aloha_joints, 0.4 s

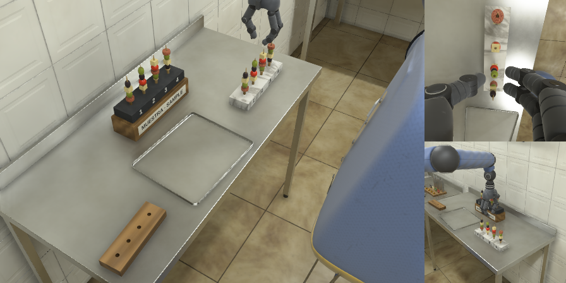R joints 113 66 -122 103 -78 6 -59, 691 -550 234, 0 0 -100, -100 -7 0, 30, tips 0 -27 177, 15 25 178, -15 25 178. Torso joints 856. Base. Camera 46 667 1070, 41 -58 -71, -82 -58 0
[1.973, 1.156, -2.126, 1.804, -1.355, 0.103, -1.023, 0.20, 0.000, -0.027, 0.177, 0.015, 0.025, 0.178, -0.015, 0.025, 0.178, 0.856, 0.000, 0.000, 0.000]

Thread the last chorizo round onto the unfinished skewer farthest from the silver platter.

done
